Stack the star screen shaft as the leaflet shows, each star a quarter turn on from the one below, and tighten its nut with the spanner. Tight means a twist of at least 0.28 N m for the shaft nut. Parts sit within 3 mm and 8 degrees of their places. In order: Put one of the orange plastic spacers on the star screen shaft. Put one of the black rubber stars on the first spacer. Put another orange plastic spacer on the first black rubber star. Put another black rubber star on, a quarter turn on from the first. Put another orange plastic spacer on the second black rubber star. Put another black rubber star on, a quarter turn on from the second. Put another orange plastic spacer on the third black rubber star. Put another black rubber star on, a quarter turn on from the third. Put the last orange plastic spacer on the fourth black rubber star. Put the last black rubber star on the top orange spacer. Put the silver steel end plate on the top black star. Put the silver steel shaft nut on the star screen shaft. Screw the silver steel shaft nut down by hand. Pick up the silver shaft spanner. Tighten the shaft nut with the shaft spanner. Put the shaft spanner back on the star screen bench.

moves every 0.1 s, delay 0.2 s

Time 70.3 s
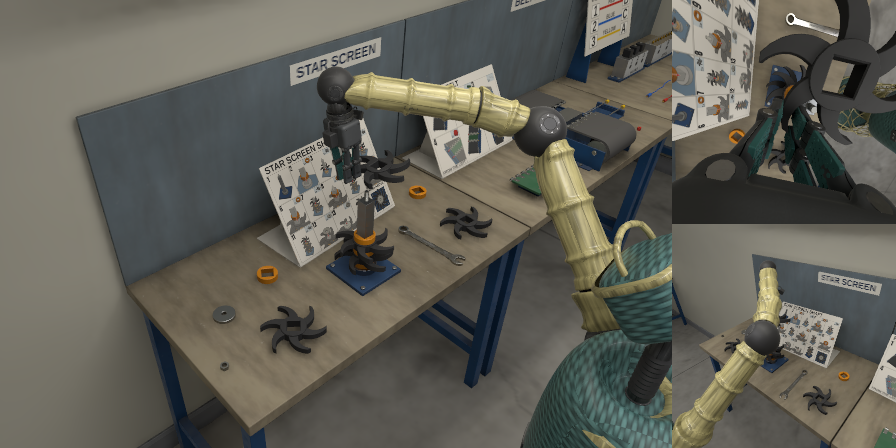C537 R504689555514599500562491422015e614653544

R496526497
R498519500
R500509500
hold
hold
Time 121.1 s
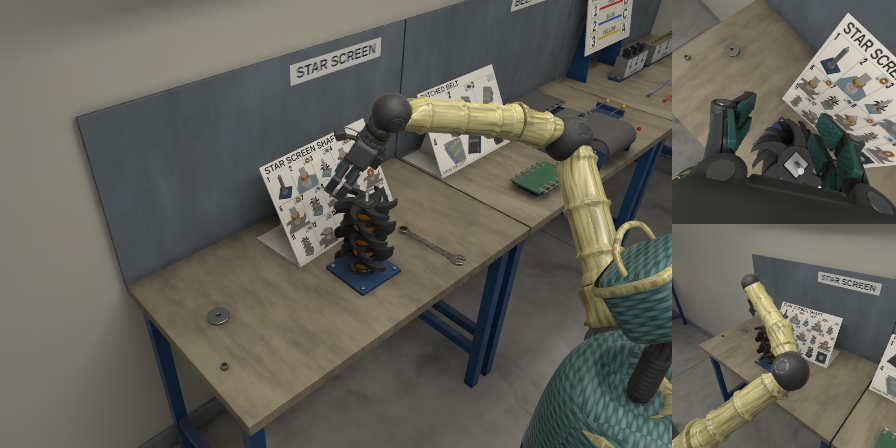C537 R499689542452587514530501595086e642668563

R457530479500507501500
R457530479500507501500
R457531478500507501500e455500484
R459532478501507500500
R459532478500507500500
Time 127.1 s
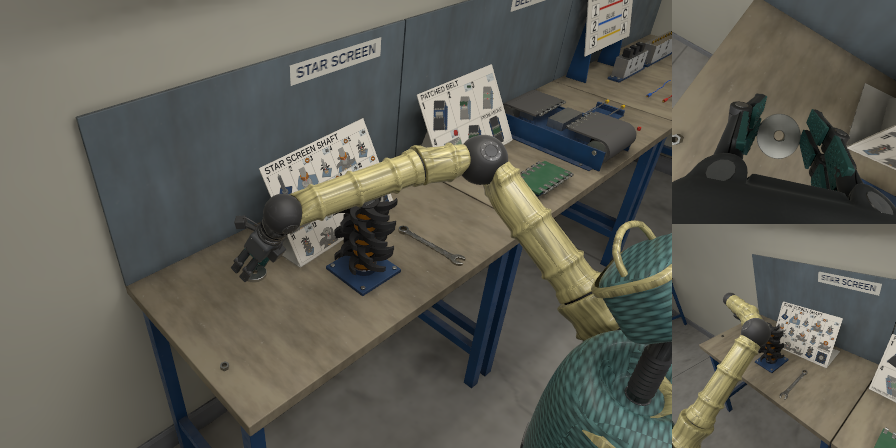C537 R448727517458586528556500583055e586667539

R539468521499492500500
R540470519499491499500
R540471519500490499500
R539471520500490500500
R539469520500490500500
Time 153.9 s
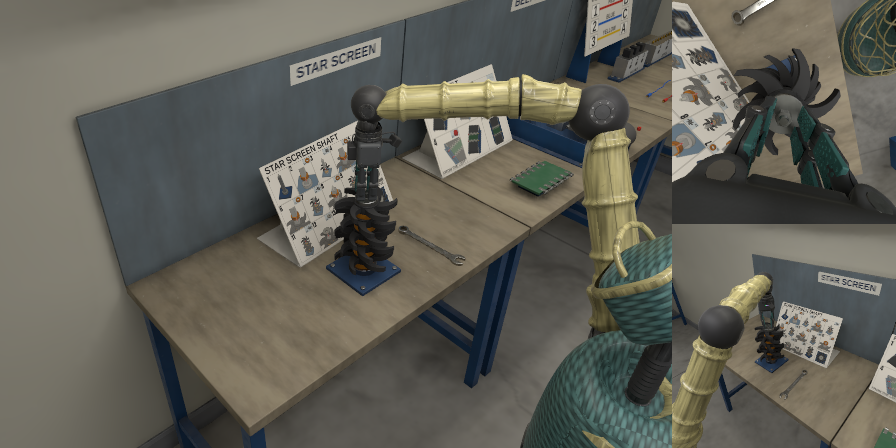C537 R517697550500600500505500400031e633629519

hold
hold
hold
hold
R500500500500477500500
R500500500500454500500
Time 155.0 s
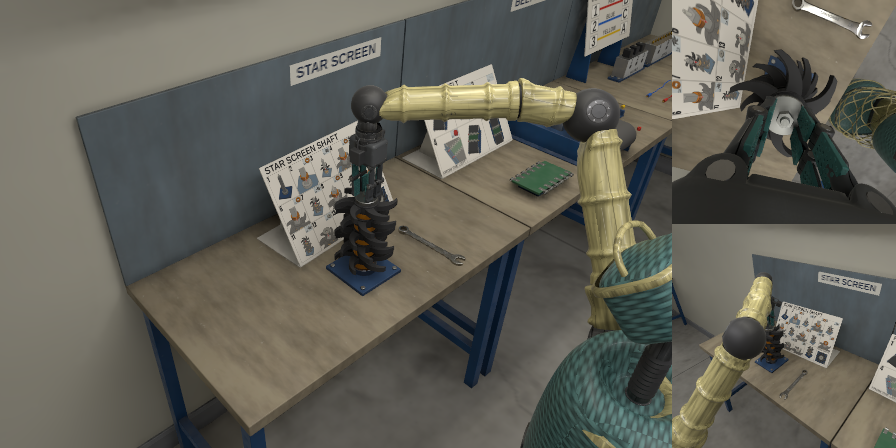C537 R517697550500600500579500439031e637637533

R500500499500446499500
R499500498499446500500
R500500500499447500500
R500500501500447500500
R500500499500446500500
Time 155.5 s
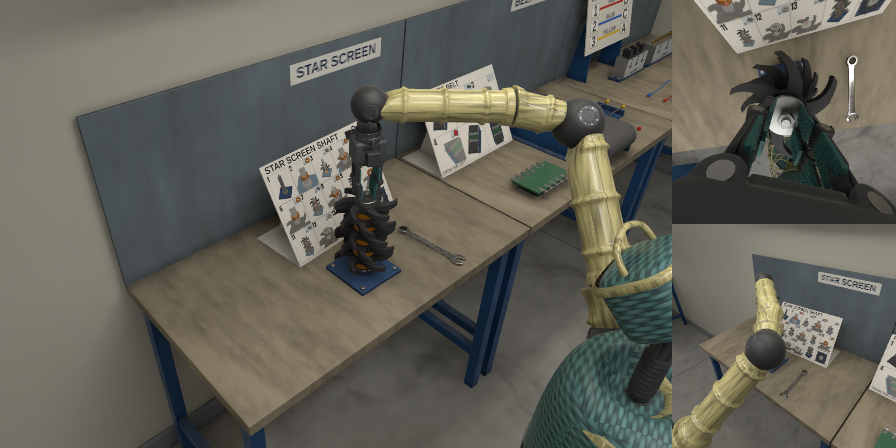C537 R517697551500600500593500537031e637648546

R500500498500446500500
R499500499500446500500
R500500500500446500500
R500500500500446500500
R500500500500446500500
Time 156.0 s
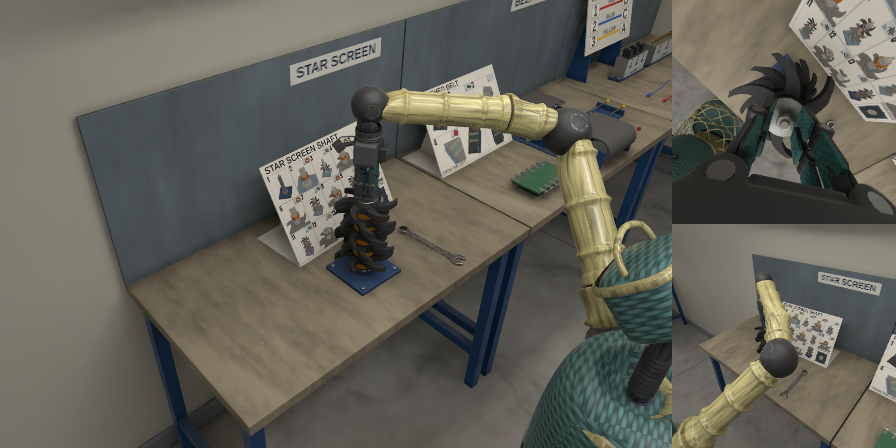C537 R517697551500600500516500599031e636659556

R499500499500446500500
R500500499500447499500
R500500500500449499500
R499500500500449500500
R499501499500449500500
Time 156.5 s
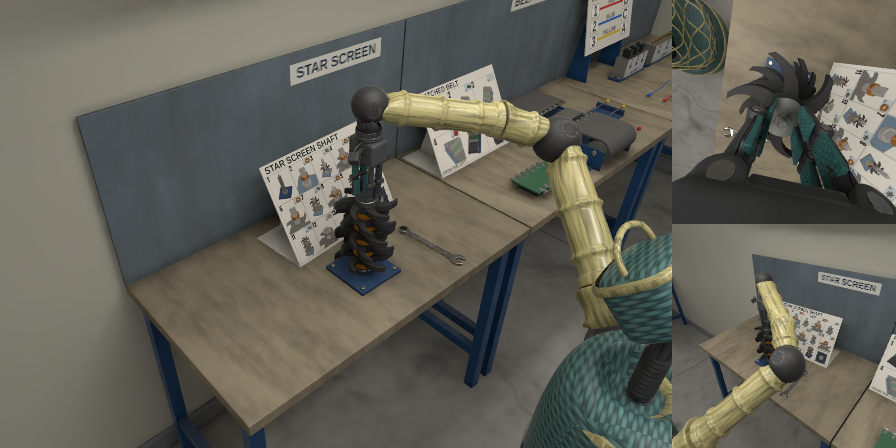C537 R517697551500600500424500566031e634667562

R500500499500449500500
R500500500500448500500
R500500500500448500500
R500500500500449500500
R500500499500463499500
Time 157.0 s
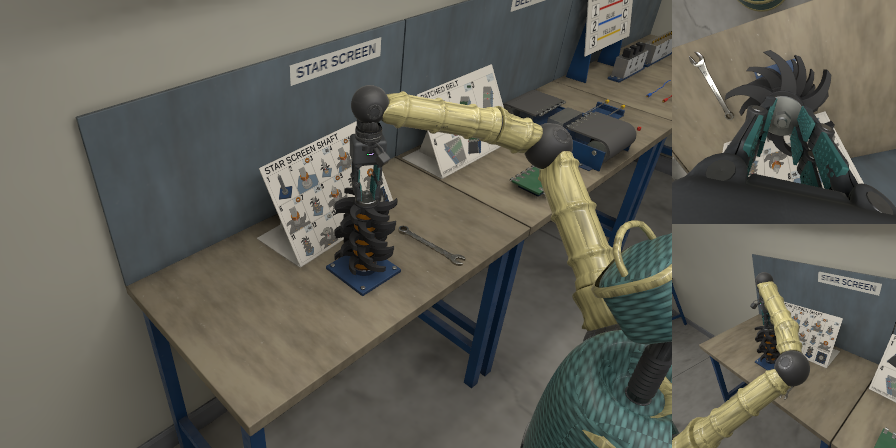C537 R517697551499600500404499473031e632674566

R500499499500483499500
hold
R500500499500500500469
hold
hold
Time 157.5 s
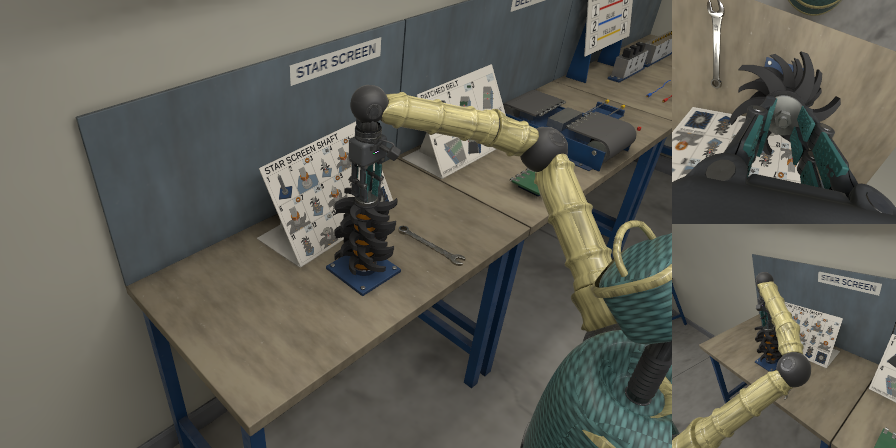C537 R517697551500600500424500435031e630678567

hold
hold
R498499500500514501500
R498499500501536501500
R498499500501549500500e503491495
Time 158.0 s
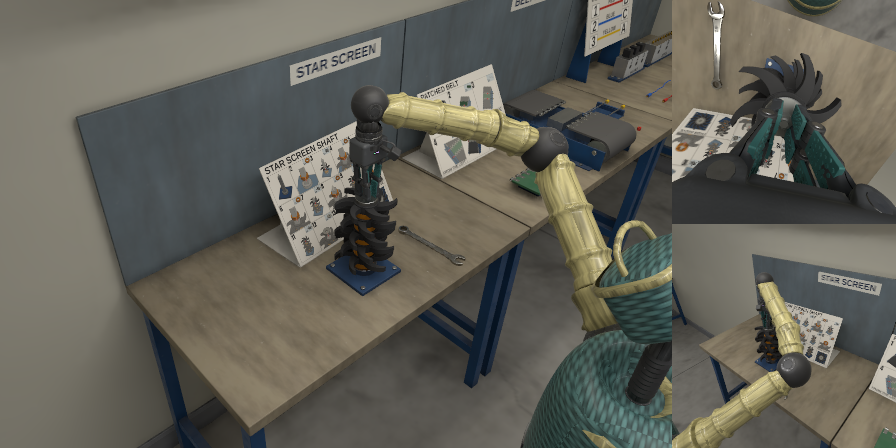C537 R518697551500600499422500437015e630678568

R498499500501552500500
R499499500501553500500
R499499500501553500500
R499499500501553500500
R499499499500553500500
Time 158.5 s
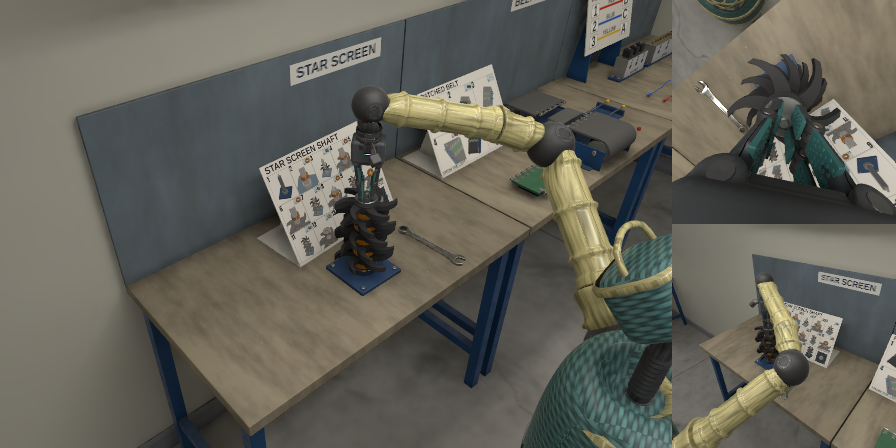C537 R518697551500600500403500523015e632673565

R499499499500553500500
R499499499500553500500
R499499499500553500500
R499499499500553500500
R499499499500553500500
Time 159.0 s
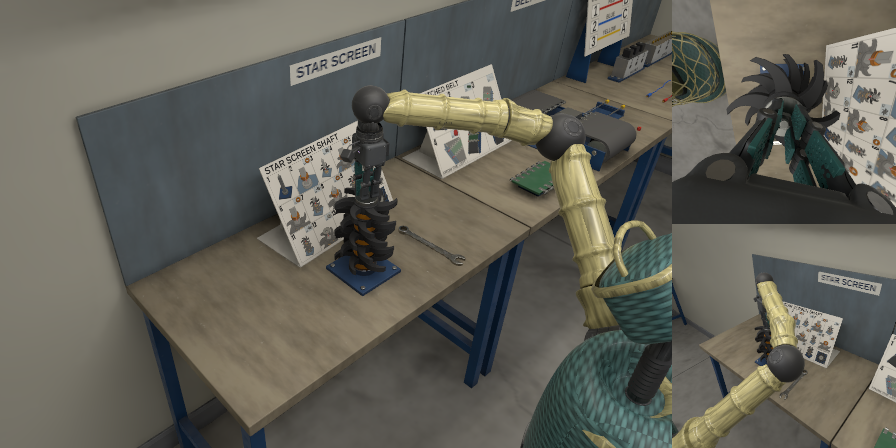C537 R518697551500600500467500594015e635665560

R499499499500554500500
R499499499500555500500
R499499498500555500500
R499499498500555499500
R499500498500555499500
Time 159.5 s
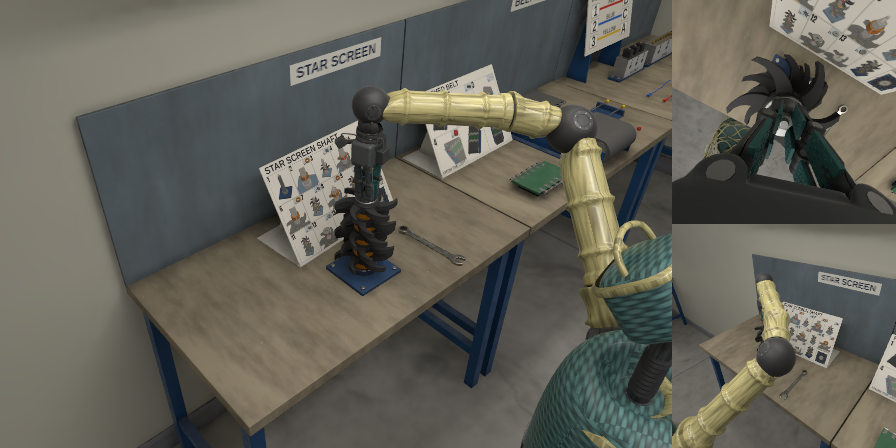C537 R518698551500600500563500577015e637656553

R499500499500551500516e500484484
R499499499500531500500
R499499499500511500500
R500500500
hold
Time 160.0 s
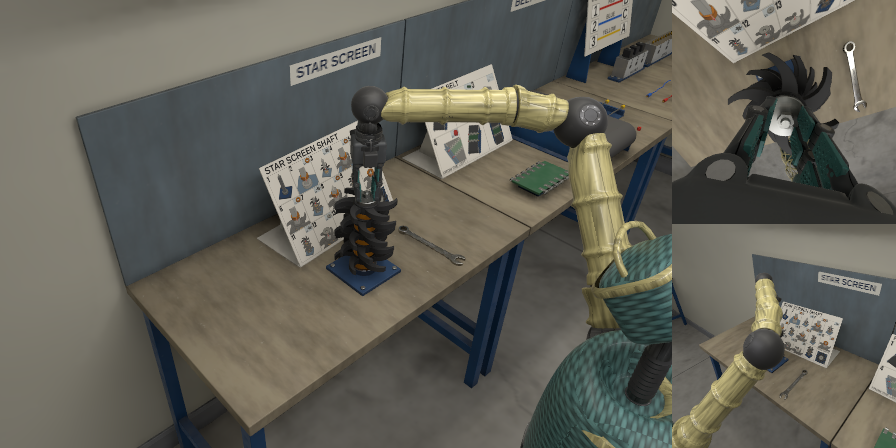C537 R517697551500600500600500508031e638647545

hold
hold
R500500499500479499500
R500500500500458500500
R500501501500452500500
R501499500500451500500
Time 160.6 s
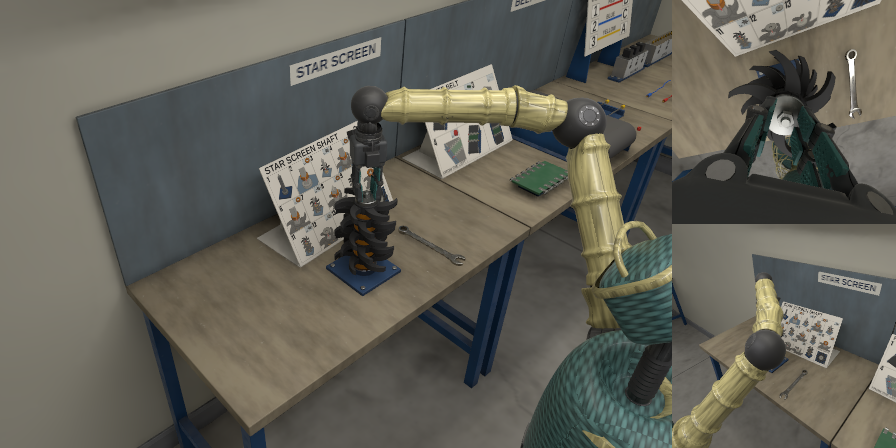C537 R518697550500600500596500529031e637648546

R500499499500451500500
R499499500500451500500
R500500501500451500500
R500500499500451500500
R500499499500452500500
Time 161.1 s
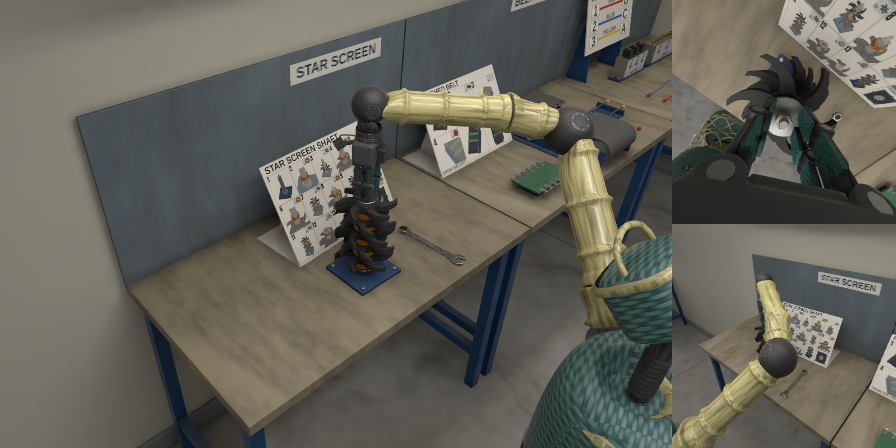C537 R518697551500600500533500594031e636658555

R500500499500452500500
R500500499500451500500
R500500499500451500500
R499500500500451500500
R499500500500451500500
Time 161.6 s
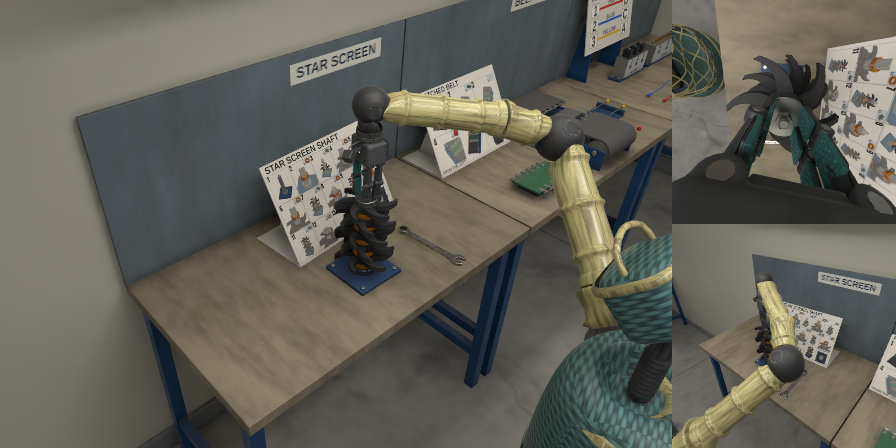C537 R518697551499600500444500583031e635666561

R500500499500451500500
R501499499500451499500
R501500500500451500500
R500501500500455500500
R500501500500472500500
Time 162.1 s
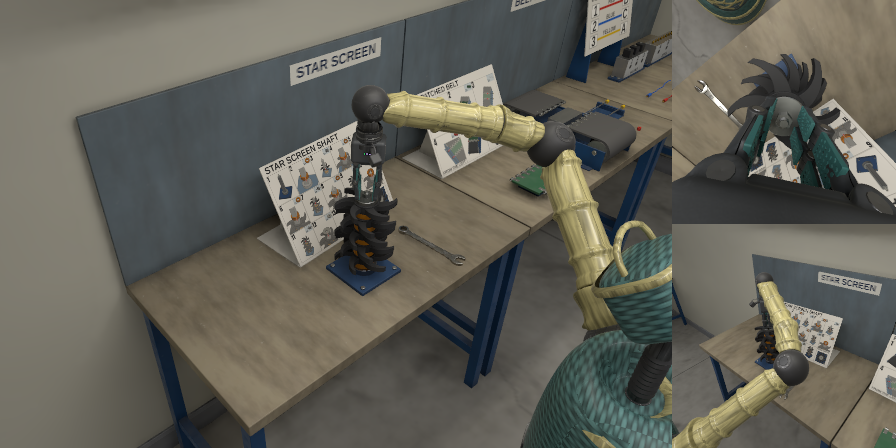C537 R518697551500600500400500504031e632673565

hold
hold
R500499499500500500469
hold
hold
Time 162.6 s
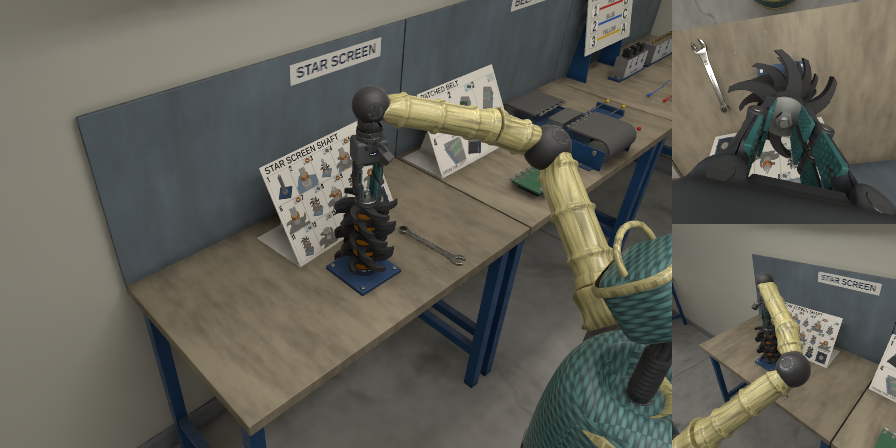C537 R518697551500600499405499470031e632676567

hold
R499500499501504500500
R499500499501522500500
R499500499500541500500
R499500499500550500500
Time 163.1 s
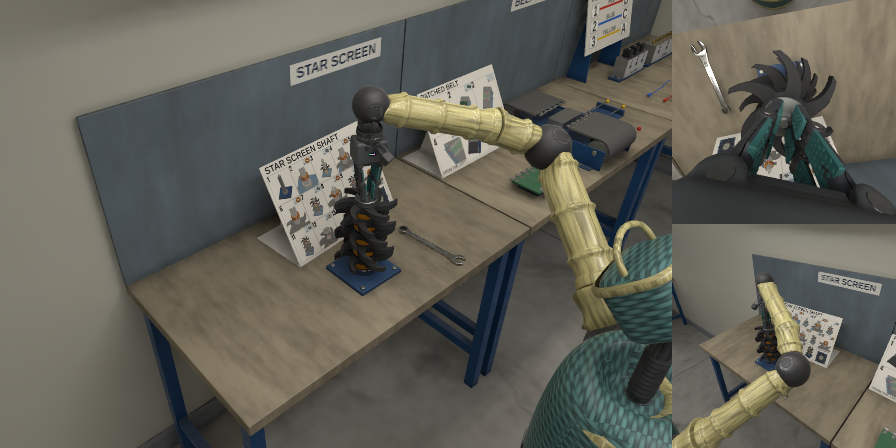C537 R518697551500600500403500476015e632675566

R499500499500552500500e503490494
R499500499500552500500
R499499499500552500500
R499500499500552500500
R499500499500552500500
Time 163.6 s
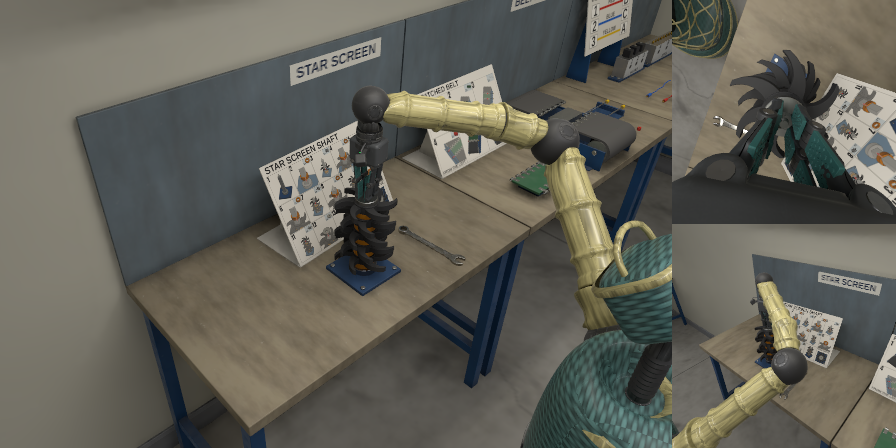C537 R518697551500600500424500565015e634670563

R499500499500552500500
R499500499500553500500
R499500499500554500500
R499500499500554500500
R499499499500554500500
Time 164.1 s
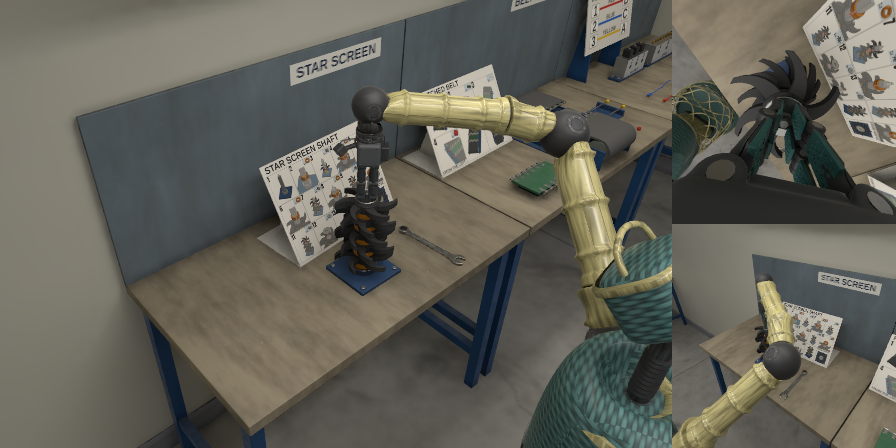C537 R518698551500600500514500599015e636661558

R499499499500554500500
R499499499500554500500
R498499499500554500500
R498499499500554500500
R499500499500555500500
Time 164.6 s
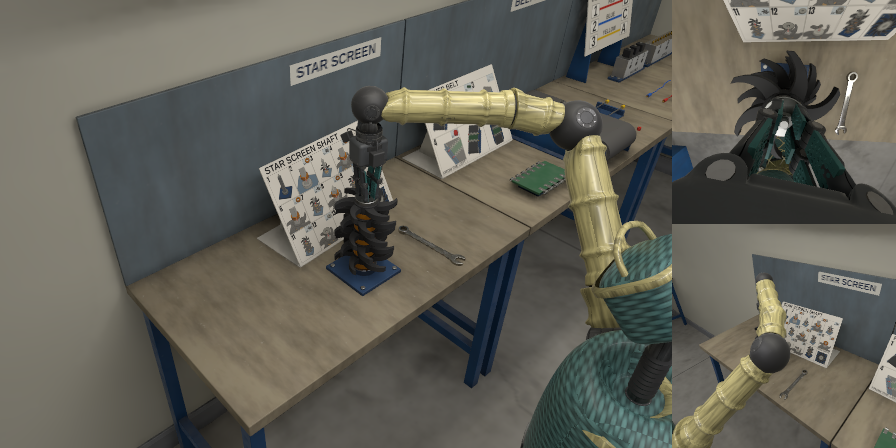C537 R518698551500600500592500538015e637651549

R499500499500555500500
R499500499500554500500
R498500499500554500500
R498500499500554500500
R498499499500554499500
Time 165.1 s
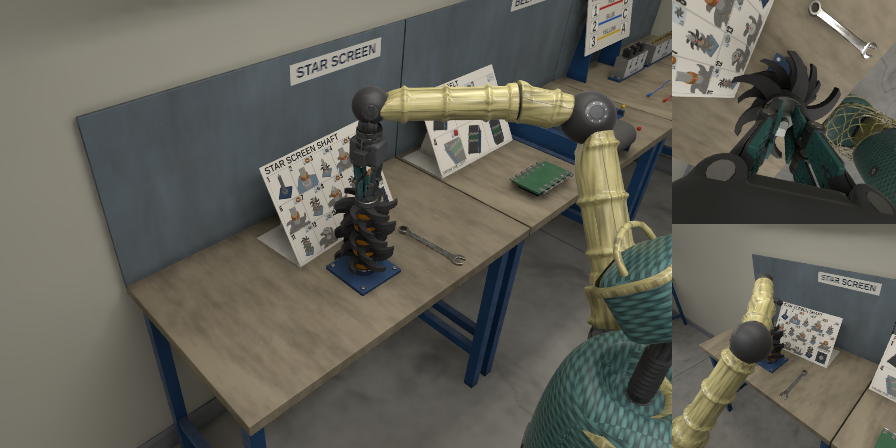C537 R518698551500600499580500440015e637640537

R498499500500554499516e492482470
R499499500501540500500e493487478
R499499500501517500500
hold
R500500500500500499500
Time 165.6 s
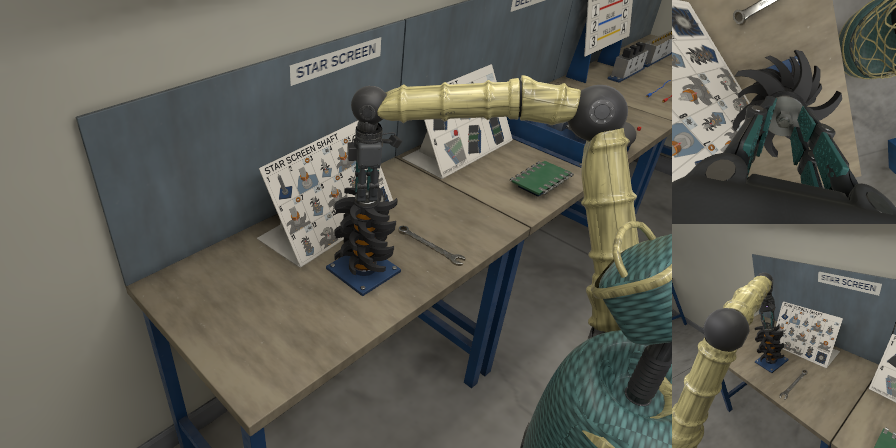C537 R517698551500600500505500400031e634631523

hold
R499500499500500500500
hold
hold
R500499500500496500500
